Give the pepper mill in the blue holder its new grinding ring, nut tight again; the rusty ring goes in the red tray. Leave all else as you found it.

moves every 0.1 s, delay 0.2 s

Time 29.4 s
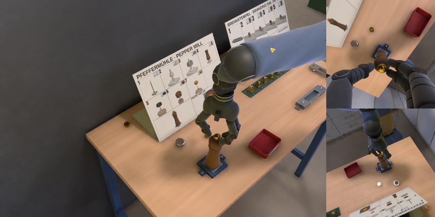C547 R539711416500600500585500447032t500472676i515526678m485526678e647601418

R501498499500548499500e501507505
R501499500500549500500
R501499499501549500500e503508506
R502499498500549500500
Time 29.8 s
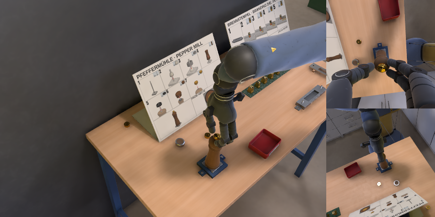C547 R540711416500600500530500405032t500472676i515526678m485526678e648604420

R501499498500549499500e501508506
R501499498500549499500
R500498498500549500500e501507504
R501498497500549500500
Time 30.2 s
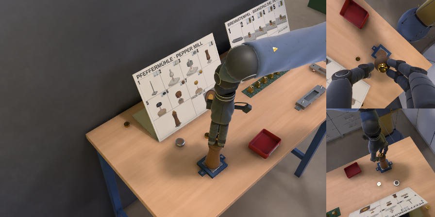C547 R540711416500600500460500408032t500472676i515526678m485526678e648606422

R501499497500549500500e502507505
R501499497500549500500
R500499498500549500500
R500499498500547499500e500507504
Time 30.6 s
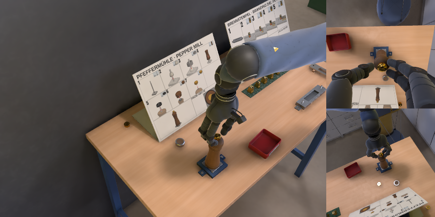C547 R541711416500600500409500458032t500472676i515526678m485526678e649609423

R500499497500546499500
R499498496500545500500e500494496
R499498497500545500500e502490494
R499498497500545500500
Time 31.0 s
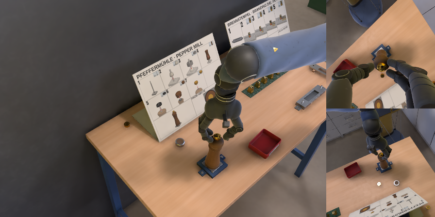C547 R541712415500600500403500524032t500472676i515526678m485526678e649609424

R500500498500536500500e501505503
R500500499500518500500
hold
R500498498
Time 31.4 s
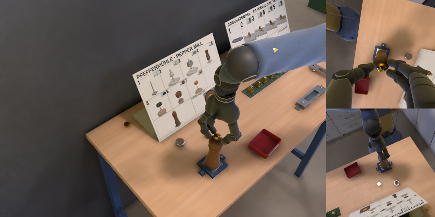C547 R540712415500600500426500567032t500472676i515526678m485526678e648608423

hold
Rt500507500i500492500m500493500
R500499499500499500500t500511500i500489500m500489500e501496497
Rt500504500i500497500m500497500e501494496
Rt500507498i500494498m500495499
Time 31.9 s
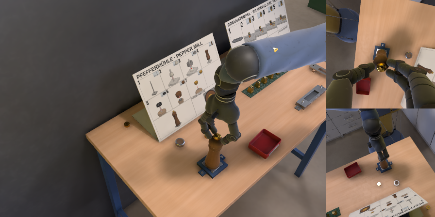C547 R540712415500600500425500567021t500478676i515521678m485521678e648607422

Rt500516493i500488495m500489496
Rt500523489i500482493m500482493
Rm500485494
Rt500517493i500485495m500489496
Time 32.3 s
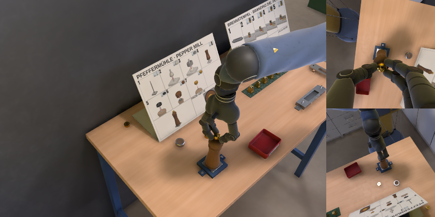C547 R540712415500600500425500566012t500482675i515518677m485516677e648606422

R500498498500490500500e500494495
R500498498500472500500
R500498498500459500500e500492494
R500498500500454500500t500520491i500483493m500487495
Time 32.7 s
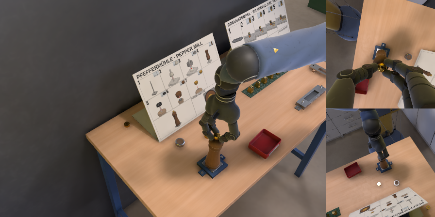C547 R540712415500600500414500552011t500482675i515517677m485516677e649604420

R500498500500452500500t500522489i500481492m500485494e500493495
R500498500500452500500t500524488i500479491m500483493
R500498499501453500500m500484493
R499498500501454500500
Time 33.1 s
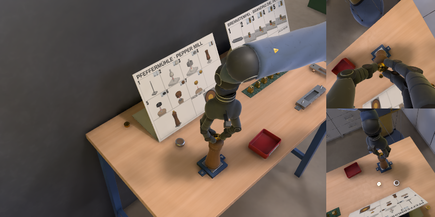C547 R541712415500600499401500486011t500483675i515517677m485515676e649601418

R499498500500454500500i500480492
R499498499500453500500
R499498499501451500500e498495496
R499498499501451500500t500523489m500485494
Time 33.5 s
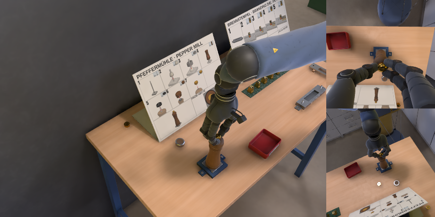C547 R540712416500600499432499427010t500483675i515517677m485515676e649600417

R499498498501451500500e498493495
R499498498500451500500
R499498498500451500500e498492494
R499498499501451500500
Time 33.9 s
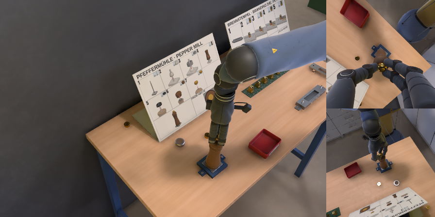C547 R540712416500600499497499400010t500483675i515517677m485515677e647597415

R499498498501451501500e499492493
R499498498500450501500t500522490m500486494
R499498498500449501500e499493494
R499498498501449501500
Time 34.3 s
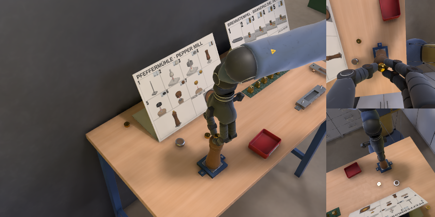C547 R540711416500600499564499423010t500483675i515517677m485515677e646593412

R500498497501449501500e498492492
R500498497500449500500
R499498498500449500500
R499498498500449501500t500520490i500481492m500487494e499493493
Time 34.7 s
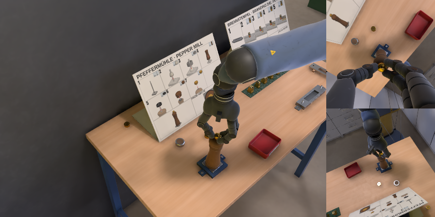C547 R539711415500600500599500487010t500483675i515517677m485515677e645589408

R500498498500449501500
R501499497500449501500e500492492
R501499498500450501500
R500498498500449501500e499492492
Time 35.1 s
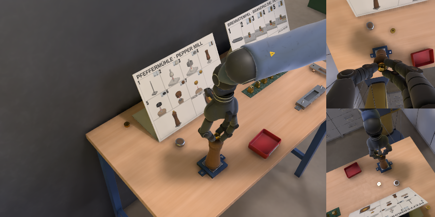C547 R539711415500600500582500558010t500483675i515517677m485515676e644585404

R501498498500449500500
R501498498500450500500t500521489m500486494e498492491
R501498498500464500500
R500498498499484501500
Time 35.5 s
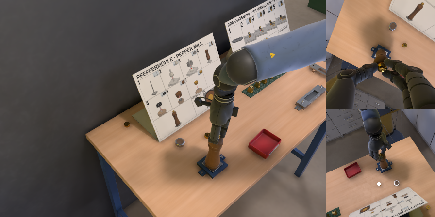C547 R540711415500600500521500598010t500483675i515517677m485515676e643581400

Rt500521490
R500498499500500500500t500516493i500485494m500491496
Rt500515494i500486495m500492497
hold
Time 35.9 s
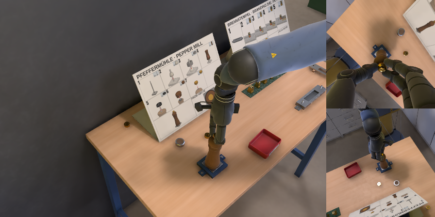C547 R540711415500600500507500600010t500483675i515517677m485515676e643581399

Rt500513494i500487495
Rt500506498i500494498m500496499
R500499499500499500500t500499500i500501500m500501500e502507507
Rt500499500i500502500m500502500e502508508
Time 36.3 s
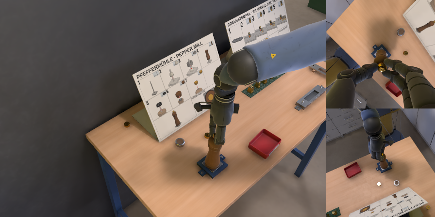C547 R540711415500600500507500600011t500482675i515517677m485515677e643581399

Rt500498500i500503500m500503500
R499498498500514500500t500497500i500504500m500504500e505519521
R498498498500533500500t500493500i500506500m500508501e511541541
R499499500500546500500t500493500i500506500m500509501e509540538
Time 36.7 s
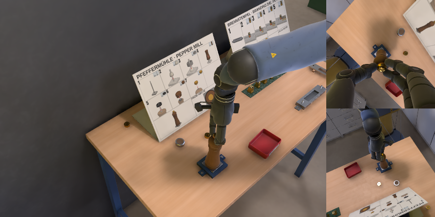C547 R540711414500600500513500599018t500479676i515521677m485519677e644584403

R500500501500549499500m500509501
R499498498500549499500m500504501
R498498497500549499500m500501500e501510508
R499499499500549500500t500500501i500500501m500498500
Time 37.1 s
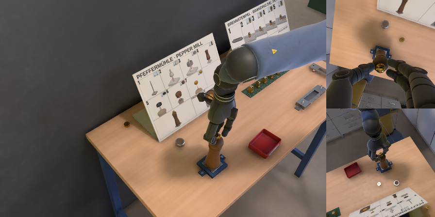C547 R539711415500600500573500568032t500472676i515526677m485528678e647596414

R500499500501549500500
R501499500500549499500m500499500e501509507
R500499500500549499500
R500498500500548500500e501505504
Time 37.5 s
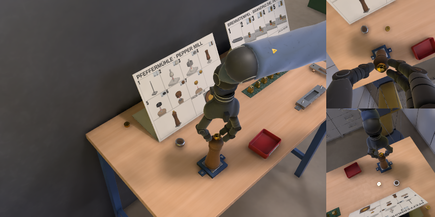C547 R539711415500600500600500503032t500472677i515527678m485526678e647600417

R500499499500546500500e501500500
R500498499500546500500
R500499499501547499500e501506505
R501499500500548499500
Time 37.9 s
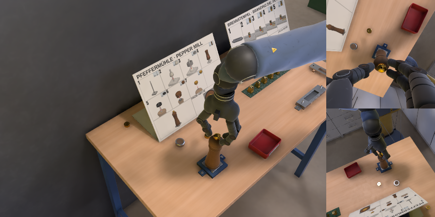C547 R539711416500600500579500439032t500472677i515526678m485526678e648600417

R501499499500548500500e502508506
R501499499500549500500
R501498498500549500500
R501498498500549499500e501508505
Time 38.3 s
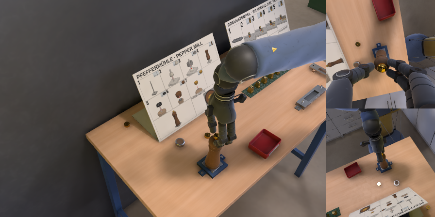C547 R540711416500600500520500402032t500472677i515526678m485526678e648603420

R501499498500549499500
R501498497500549499500e501507505
R501499498500549500500
R501499498500549500500e502507505
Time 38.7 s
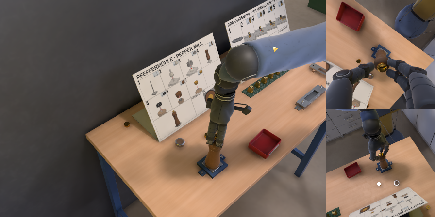C547 R540711416500600500450500413032t500472677i515526678m485526678e649606421

R501499498500549500500
R500498497500549499500e500506504
R500499497500549499500
R500499497500549500500e500507504
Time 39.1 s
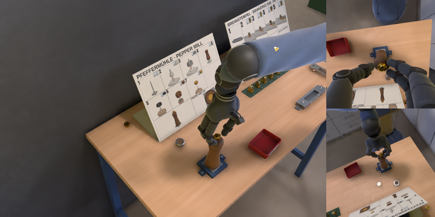C547 R541711416500600500405500468032t500472677i515526678m485526678e649609423

R500498498500548500500
R500498498500547500500e501495497
R499499498500546500500e500491494
R499498497501538500500
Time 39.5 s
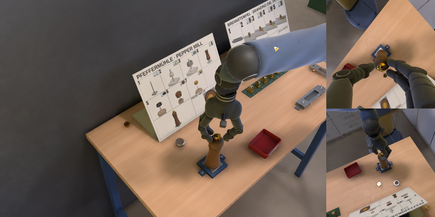C547 R541711415500600499407500537032t500472677i515526678m485526678e649609424

R500499497500521500500
R500499499500507500500
hold
hold
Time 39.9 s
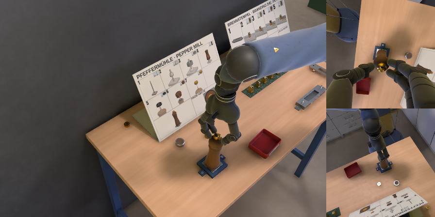C547 R540711415500600500426500567032t500472677i515526678m485526678e649608423

R500498498500499500500t500507500i500492500m500493500e501497497
R500499498500498500500t500503500i500499500m500499500e501493495
Rt500509497i500493498m500494498e501495497
Rt500504500i500496500m500497500
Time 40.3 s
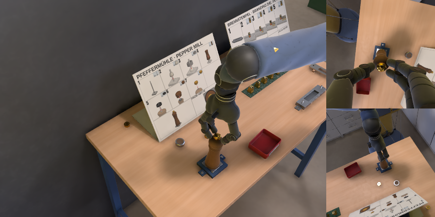C547 R541711415500600500425500566024t500477677i515523679m485523678e649606421

Rt500504500i500495500m500496500
Rt500497501i500496501m500497501
Ri500500499m500496500
R500498498500497500500m500496500e500499498
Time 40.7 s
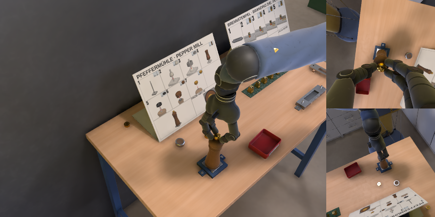C547 R541711415500600500425500566017t500479677i515519678m485520678e649605421

R500498499500482500500t500510497i500493497m500495498e500492494
R500498499500465500500t500520492i500485495m500489495
R500498499500456500500t500528487i500477492m500482492e501493495
R500498500500453501500t500527487i500477491m500481492
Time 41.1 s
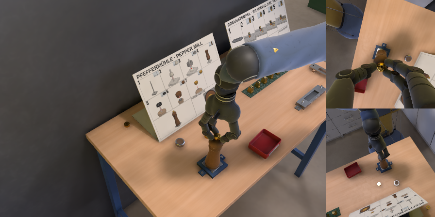C547 R541711415500600500411501545013t500481676i515518677m485516677e648603419

R500498500500452501500m500482492e501494495
R500498500501452500500t500524488
R499498499501454500500t500523489i500479491m500484493e499500501
R499498499500454500500
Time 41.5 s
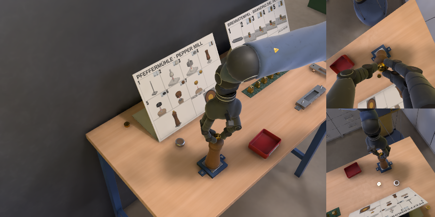C547 R541711416500600500403500477011t500482675i515517677m485515677e648600417

R499498500500453500500t500522490i500480492m500485494
R499498499500452500500e499495495
R498498499501452501500
R498498499501451501500e499493494
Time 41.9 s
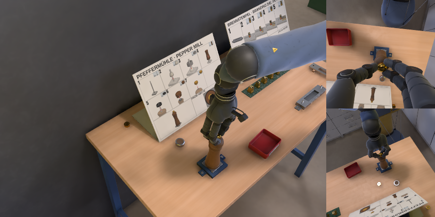C547 R540711416500600499439500421011t500482675i515517677m485515677e648599416

R499498499500451500500
R499498498500451500500e498493495
R499498498500451500500
R499498498501451501500t500521491i500481492m500486494e499493494
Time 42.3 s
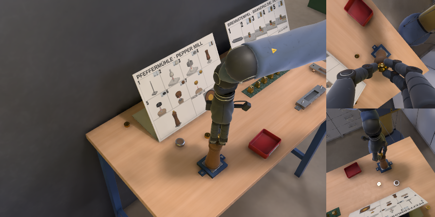C547 R540711416500600500506500400011t500482675i515517677m485515677e647596414

R498498498500450501500
R499498498500450501500e499493493
R499498498500449500500
R500498497500449500500t500520491
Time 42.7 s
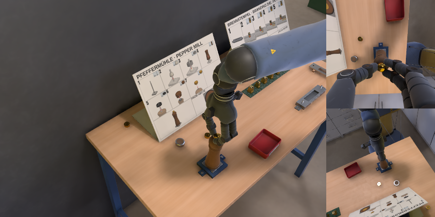C547 R539711416500600500571500430011t500482676i515517677m485515677e646592410

R499498497500450501500m500487494e499493493
R500498497500449501500
R500498497500449501500e499492492
R500498497500449500500
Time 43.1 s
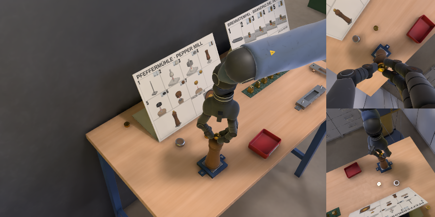C547 R539711415500600500600500497011t500482676i515517677m485515677e645588407

R500498498500449500500e498492492
R501498498500450501500
R501498498500450501500e499492492
R501499498500449500500
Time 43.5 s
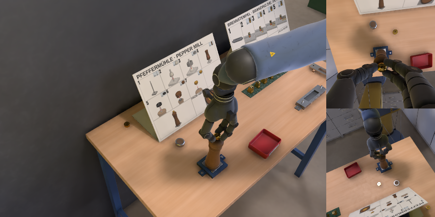C547 R539711415500600500576500565011t500482676i515517677m485515677e644584403

R500498498500449500500e496491490
R501498498500456500500
R501496498500474501500e502500500
R500495499e505506507
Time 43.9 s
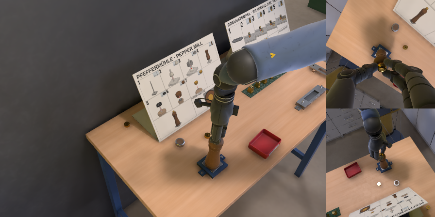C547 R540711415500600500515500599011t500482676i515517677m485515677e643580398

R500495499500499500500e505509510
R500496499e503509509
R499496498e501505506
hold
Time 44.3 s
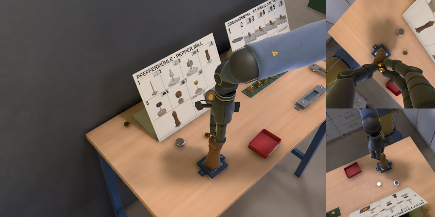C547 R540709415500600500507500600011t500482676i515517677m485515677e645582401

hold
hold
R505491500500505500500e510508507
R512484501500512500500e521514512
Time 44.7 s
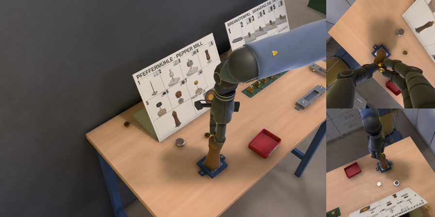C547 R540709415500600500507500600011t500482676i515517677m485515677e644583401

R524489504500525500500
R533499505500536500500
R533508505500541499500e536537527
R529513505500543499500e531549535
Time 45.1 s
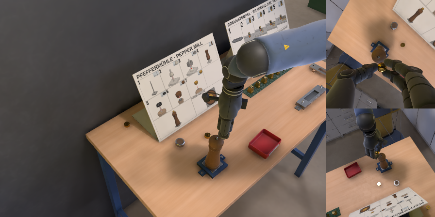C547 R549706417499600500540501592011t500482676i515517677m485515677e657589405

R524517505500544499500e524540527
R521518503500543499500e519526515
R518519501501543499500e515520511
R516521501500543499500e513521510
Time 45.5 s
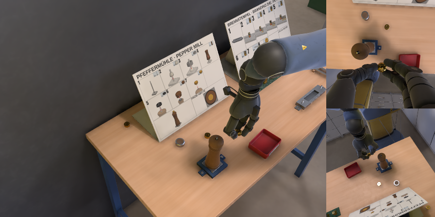C547 R560713419499600499586501551011t500482676i515517677m485515677e669604416

R513522502500543499500i500480492m500487496e511521511
R512523502500543499500e509520510
R510525501501543499500e508520511
R509526500501544500500e507521511
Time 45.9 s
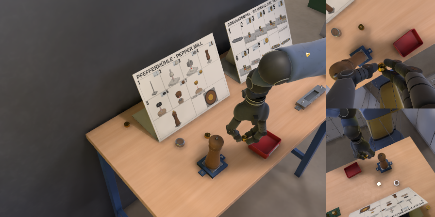C547 R566723420500600500599500490011t500482676i515517677m485515677e673612420

R507528499500544500500e506521511
R506530499500543500500t500519492i500481492m500488495e503521511
R505534500500542500500t500518492m500489495e501523512
R504537500500540500500i500482492e499523512
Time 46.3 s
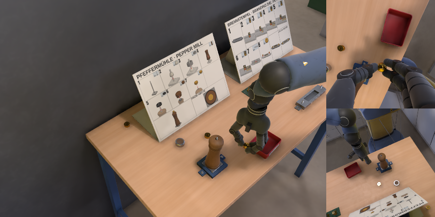C547 R569735421500600500574500432011t500482676i515517677m485515677e674620424

R502534499500528500500
R500528498501515500500
R500518498501506500500
R500510498
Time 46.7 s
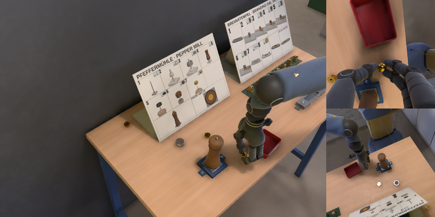C547 R570750421500600500539500408011t500482676i515517677m485515677e672628429

R500503498
R500502498t500517493m500489496
Rt500520491i500480491m500487495
hold
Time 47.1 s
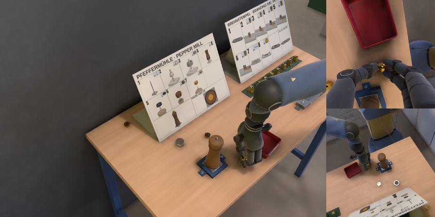C547 R570753421500600501538501407011t500482676i515517677m485515677e672629430

Rt500515494i500485494m500490497
R500502498499499500500t500505498i500495498m500497499
R500502498499498500500t500499500i500501500m500501500
Rt500498500i500502500m500502500
Rt500497500i500503500m500503500
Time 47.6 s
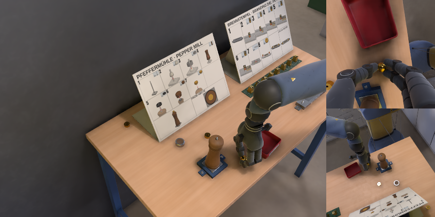C547 R570753421500600500538500408012t500482675i515517677m485516677e672629430

Rt500495500i500504500m500504500
R500500499t500485501i500514501m500515501
R500489499t500473502i500526501m500527501
R500476498500500500500t500464500i500533500m500533500e508492494
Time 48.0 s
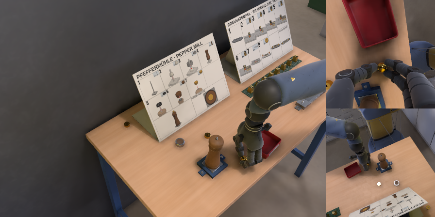C547 R570753421500600500539500408017t500479675i515520677m485518677e672629430

R499460498500502500500t500480500i500521500m500521500e509483489
R496449497500504500500t500495500i500507500m500507500e507479487
R491444497500506500500t500504501i500498501e502476486
R486445497500508499500m500497501e495474487
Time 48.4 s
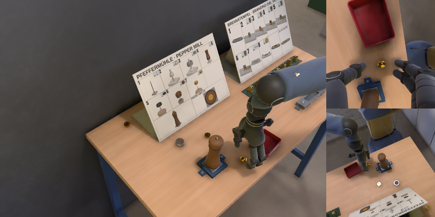C547 R570741421499600500537500407080t500447676i515550677m485549678e675623425

R479447496500509499500t500502500m500498500e486473488
R473451494500509499500i500499500m500499500e479474490
R465457493500509499500e470474492
R458466492500508500500e462477494
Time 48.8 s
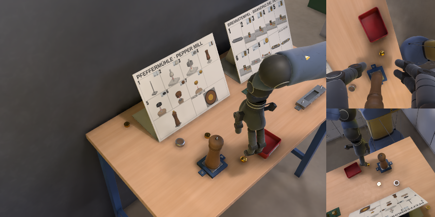C547 R563719420499600500526500403073t500451677i515547678m485547678e670611420

R451482490500507500500e455483499
R452499490500506500500e454493504
R469521494e468507510
R489536497e487518515
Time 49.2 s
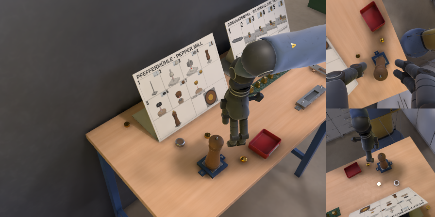C547 R545708417500600500515500401072t500452676i515547678m485547678e651602418

R501541499e497523517
R502537498e498522515
R501528498e498517511
R500519498e499512508
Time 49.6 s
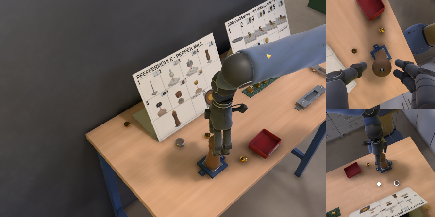C547 R540722416501600500513500401072t500452676i515547678m485547678e645609424

R500510498
hold
hold
hold
